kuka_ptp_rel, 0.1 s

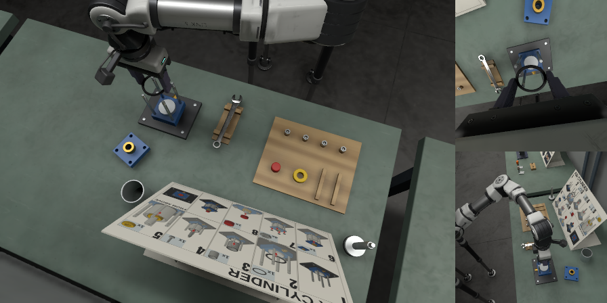R joints -25 110 84 98 70 93 -74, 689 -225 166, 0 0 -100, 0 -100 0, 60. Torso joints 604. Base. Camera 970 97 747, -29 -16 -94, -35 94 -5

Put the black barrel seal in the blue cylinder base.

PTP_REL {A1 0.03, A2 -0.08, A3 0.09, A4 0.05, A5 0.09, A6 -0.09, A7 -0.04}
GRIP(54.0)
